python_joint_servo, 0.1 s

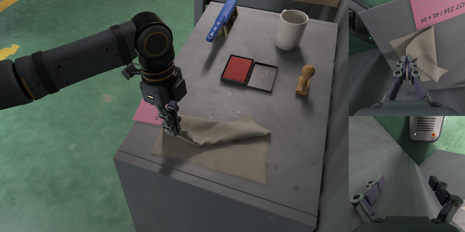R joints -18 0 128 0 -110 0, 322 -216 115, 0 0 -100, 0 100 0, 106. L joints 6 24 89 32 -90 -57, 477 318 64, 10 -15 -98, 84 55 0, 2. Torso joints 931. Camera 323 -91 602, 24 61 -75, 92 -39 -3
right.servo_j([-0.309, -0.001, 2.230, -0.002, -1.921, -0.001])
right.gripper.move(0.106)
left.servo_j([0.111, 0.414, 1.554, 0.559, -1.568, -0.994])
left.gripper.move(0.002)
torso.move(0.931)

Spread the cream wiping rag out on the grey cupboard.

right.servo_j([-0.312, -0.004, 2.232, -0.005, -1.921, -0.003])
left.servo_j([0.010, 0.473, 1.604, 0.618, -1.508, -0.982])
left.gripper.move(0.000)
